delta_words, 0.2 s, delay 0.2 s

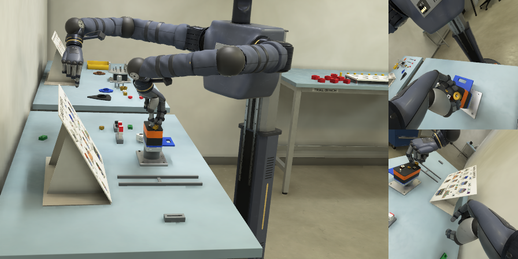R -408 403 2000, 0 100 0, 18 0 -98, 10, tips 16 29 125, 15 65 125, 7 44 74, -10 40 66, -21 39 60. L -99 485 1823, 0 100 -1, -45 -1 -90, 23, tips 15 -28 124, 24 -66 125, 6 -66 125, -10 -41 61, -22 -39 55. Base. Camera 1490, 2 27 96, 100 -8 0

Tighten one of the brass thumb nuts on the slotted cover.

R right 0 open 1t500500500i500499499m500500500r500500499l500500500 L right 2 up 1 ccw 51 tipleft 1 open 1t500500500i500499501m501499500r500501505l501500503 B500500500
